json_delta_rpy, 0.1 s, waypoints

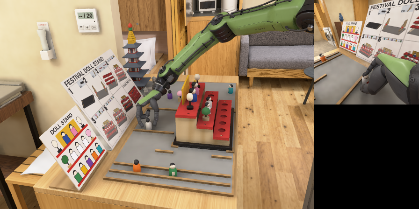R 348 -636 35, 36 43 -83, 77 -63 1, 20, tips 15 22 124, 16 72 125, 6 44 74, -10 40 66. Base. Camera 972 92 592, -61 -65 -45, -70 71 -7

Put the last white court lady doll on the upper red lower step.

{"arm": {"position": {"x": 0.2, "y": -0.5, "z": 0.7}, "rotation": {"roll": 0.6, "pitch": 0.0, "yaw": 0.3}, "grip": 0.17, "thumb": {"thumb_x": 0.0, "thumb_y": 5.0, "thumb_z": 0.0}, "index": {"index_x": 0.0, "index_y": -3.0, "index_z": 0.0}, "middle": {"middle_x": -0.1, "middle_y": 0.1, "middle_z": -0.6}, "ring": {"ring_x": 0.0, "ring_y": 0.0, "ring_z": 0.1}}}
